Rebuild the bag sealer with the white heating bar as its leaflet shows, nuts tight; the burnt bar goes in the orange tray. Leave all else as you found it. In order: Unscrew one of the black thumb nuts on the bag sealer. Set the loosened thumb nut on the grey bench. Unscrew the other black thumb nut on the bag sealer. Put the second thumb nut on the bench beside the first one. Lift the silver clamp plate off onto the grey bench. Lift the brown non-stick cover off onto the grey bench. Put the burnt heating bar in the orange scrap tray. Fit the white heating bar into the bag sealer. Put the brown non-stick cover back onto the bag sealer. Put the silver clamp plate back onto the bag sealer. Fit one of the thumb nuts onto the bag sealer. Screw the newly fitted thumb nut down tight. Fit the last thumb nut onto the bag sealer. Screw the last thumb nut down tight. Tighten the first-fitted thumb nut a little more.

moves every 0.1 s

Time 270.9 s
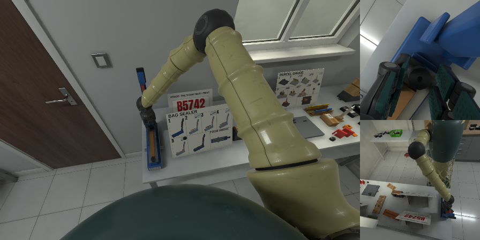C550 R448685396497599513582495557035e521535362 E492549

R499499500501447493500e520514509
R500500500501448493500e517513507
R500501500502448493500e514511506
R500500500502448493500e514511505
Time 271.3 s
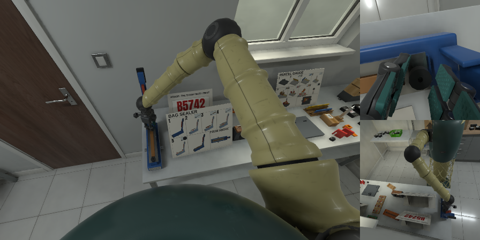C550 R448685396498599513516487598035e529541365 E492549

R500500500501448493500e512510504
R500500500501449494500e511510504
R500500500501449494500e511510504
R499501499501455494500e513514505
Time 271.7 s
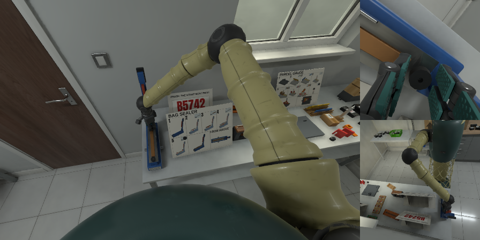C550 R448685396498599513443488581035e534545367 E492549

R500500500501473496500e510511504
hold
hold
R499500499500500500485
